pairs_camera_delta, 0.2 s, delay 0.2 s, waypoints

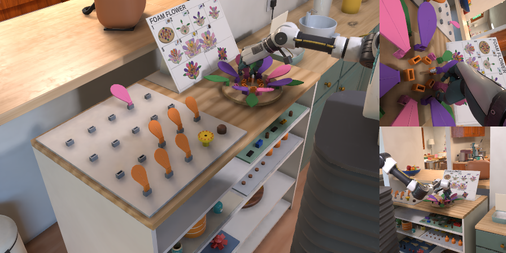R 224 -212 1511, -12 50 86, -98 9 -19, 17, tips 15 25 125, 15 70 125, 6 44 70, -10 41 62, -22 39 56. Base. Camera 774, -2 -81 -59

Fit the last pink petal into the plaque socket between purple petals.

position x=+2 y=-25 z=-37 rotation rx=-0.2 ry=+0.3 rz=-0.3 grip=-1 thumb thumb_x=+0 thumb_y=+1 thumb_z=+0 index index_x=+0 index_y=-1 index_z=+0 middle middle_x=+0 middle_y=+0 middle_z=+2 ring ring_x=+0 ring_y=+0 ring_z=+3 little little_x=+0 little_y=+0 little_z=+2 | base forward=+0 left=+0 turn_left=+0.0
